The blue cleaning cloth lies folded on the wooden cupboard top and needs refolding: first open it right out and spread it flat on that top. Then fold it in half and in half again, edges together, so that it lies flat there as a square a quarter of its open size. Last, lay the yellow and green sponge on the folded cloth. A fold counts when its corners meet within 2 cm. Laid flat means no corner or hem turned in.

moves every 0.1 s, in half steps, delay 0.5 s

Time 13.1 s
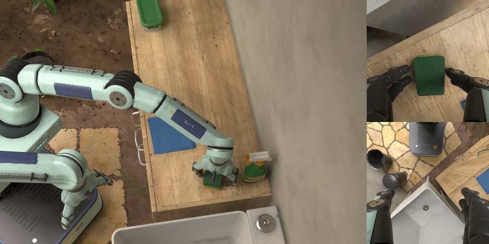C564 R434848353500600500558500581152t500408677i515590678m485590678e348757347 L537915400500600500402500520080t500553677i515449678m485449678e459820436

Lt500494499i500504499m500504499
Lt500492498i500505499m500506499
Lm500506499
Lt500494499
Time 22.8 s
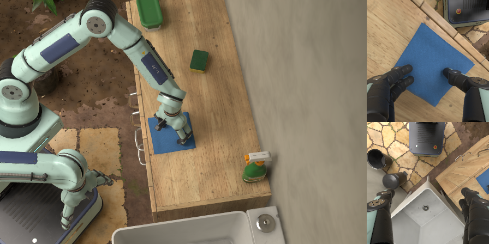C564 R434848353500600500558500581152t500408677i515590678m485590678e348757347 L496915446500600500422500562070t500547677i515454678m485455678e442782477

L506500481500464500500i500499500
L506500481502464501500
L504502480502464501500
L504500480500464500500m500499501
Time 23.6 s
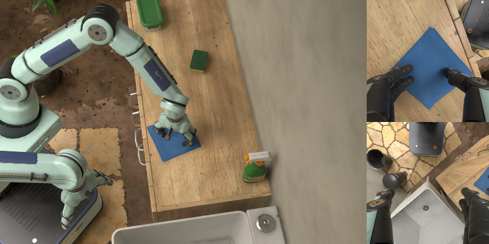C564 R434848354500600500558500581152t500408677i515590678m485590678e348757347 L499915439499600500402499519069t500547677i515455678m485454678e444783469

L498502480500464500500
L496500478500464500500
L496500480500464500500m500502500
L498502480499464502500e502502488
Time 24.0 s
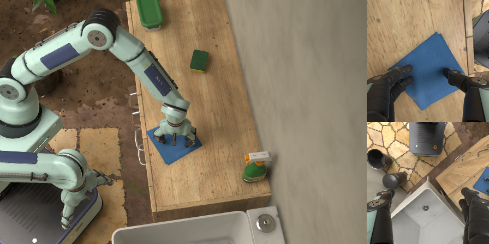C564 R434848353500600500558500581152t500408677i515590678m485590678e348757347 L499915435500600500400500493070t500547677i515455678m485453679e444783465

L496500480499464502500e502502488
L494500479500464500500m500503499
L492502479500464500500
L493500481500464500500
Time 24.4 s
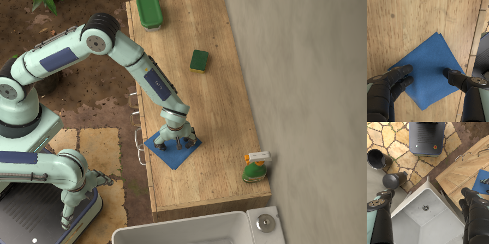C564 R434848353500600500558500581152t500408677i515590678m485590678e348757347 L499915430500600500406500466070t500547677i515455678m485453678e444782460

L493500481500464500500
L491500481500464500500
L491500481500466500500m500499501
L495500488500478500500
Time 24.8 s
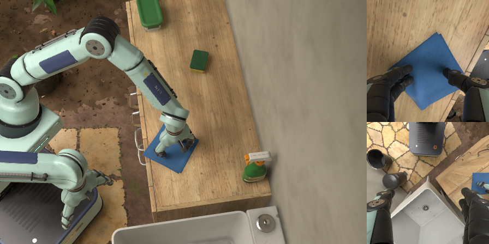C564 R434848354500600500558500581152t500408677i515590678m485590678e348757347 L498915426500600500418500443069t500547677i515455678m485454678e444782456

Lm500499500
hold
hold
hold
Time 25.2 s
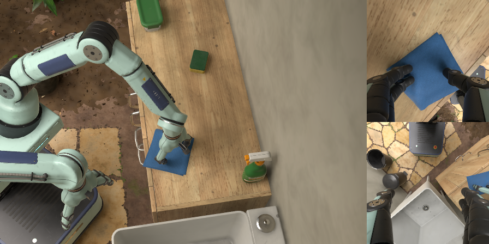C564 R434848353500600500558500581152t500408677i515590678m485590678e348757347 L497915422500600500436500423069t500547677i515454678m485456678e443781452

L497476497t500496500i500504500m500503500
L491454489t500495500i500507500m500507500
L477458467t500495500i500505500m500505500
L465480451t500495500i500505500m500505500
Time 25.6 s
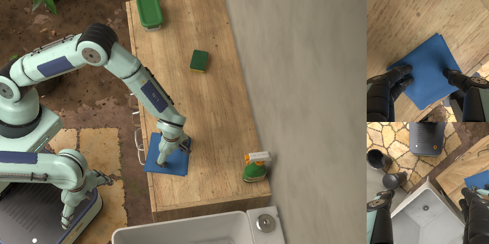C564 R434848353500600500558500581152t500408677i515590678m485590678e348757347 L496915421500600500442500419070t500547677i515454678m485454678e443781451

L464494449500500500500t500495500i500505500m500505500
L471498459t500499500i500501500m500501500
L484498478t500489497i500509498m500509498
L494500492t500498500i500502500m500501500
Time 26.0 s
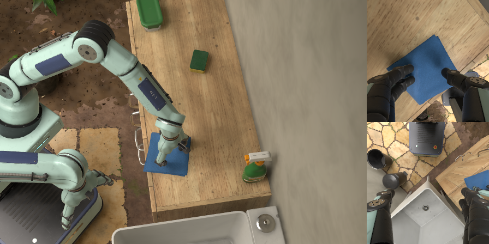C564 R433847354500600500558500581152t500408677i515590678m485590678e348757347 L494908418500600500442500419060t500542677i515459678m485459678e440777451

Lt500496500i500504500m500503500
Lt500504501i500498501m500498501
hold
L505500512500508500500t500505500i500496500m500497500
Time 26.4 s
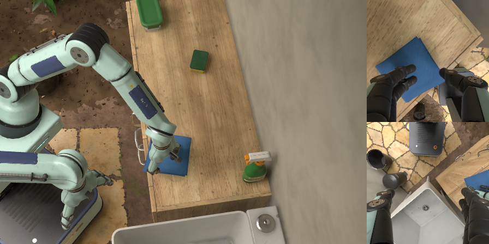C564 R433848353500600500558500581152t500408677i515590678m485590678e348757347 L488907410500600500442500419050t500537676i515464678m485464678e437775446

L513502531500520500500t500507500i500493500m500494500
L518504548500528500500t500509500i500490500m500491500
L521506553500532500500t500508500m500492500
L520512548500530500500e514512542
L516520541500526500500e516516535
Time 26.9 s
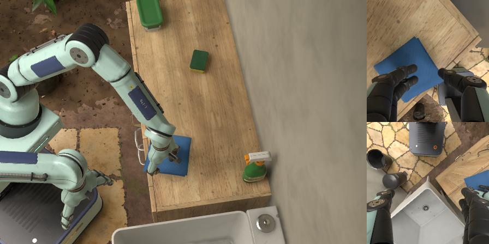C564 R434848353500600500558500581152t500408677i515590678m485590678e348757347 L488908410500600500441500419049t500537676i515465678m485465678e437775447

L512528529500518500500e515518517
L505530512
L499524502
hold
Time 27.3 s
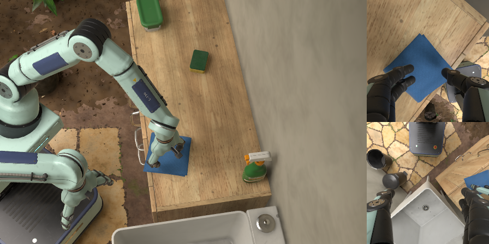C564 R434848354500600500558500581152t500408677i515590678m485590678e348757347 L492909419500600500426500433067t500546676i515456678m485456678e440777454

L501502498500494500500
L504502495500486500500i500499500
L506502494500480500500
L506500494500478500500
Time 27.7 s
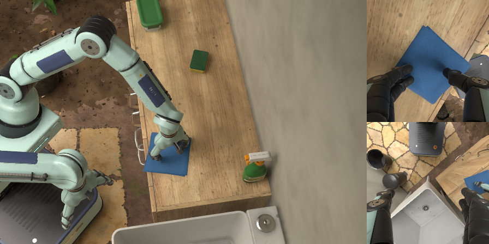C564 R434848353500600500558500581152t500408677i515590678m485590678e348757347 L494914424500600500419500441069t500547676i515455678m485455678e443780456

L506500494500478500500
L509500492500478500500m500500501
L509500492498478499500
L507502492498478499500
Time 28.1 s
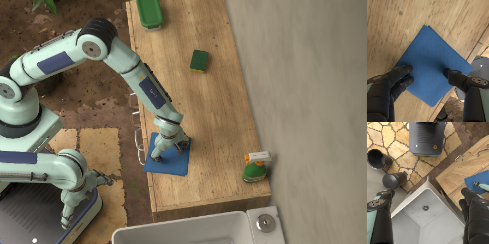C564 R434848353500600500558500581152t500408677i515590678m485590678e348757347 L494915424500600500423500436070t500547676i515455678m485454678e443780454

L504502495500484500500m500501500
hold
L501502498499498502500m500502500
hold
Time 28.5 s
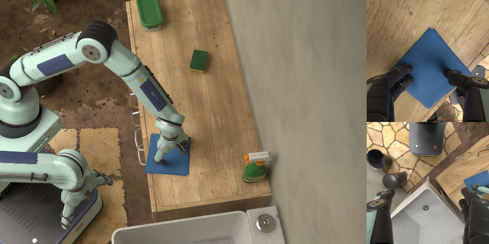C564 R434848353500600500558500581152t500408677i515590678m485590678e348757347 L496915422500600500434500425070t500547676i515455678m485454678e443781452

hold
hold
L497478495t500497501i500504500m500504500
L491456489t500493501i500505500m500507500
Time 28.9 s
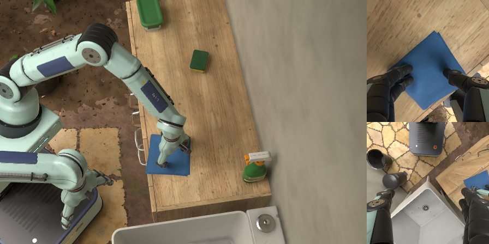C564 R434848353500600500558500581152t500408677i515590678m485590678e348757347 L497915421500600500442500419070t500547676i515455678m485453678e443781451

L476458469t500495500i500505500
L464478453t500495500i500505500m500505500
L464494449t500495500i500505500m500505500
L473498460t500494499i500504499m500504499
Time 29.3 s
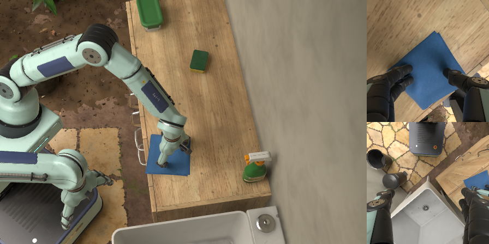C564 R434848353500600500558500581152t500408677i515590678m485590678e348757347 L497915421500600500442500419070t500547676i515455678m485454678e443780451

L482500478t500483496i500513497m500514497
L494500492498500499500t500499500i500501500m500501500
Lt500504501m500498501
L500498500
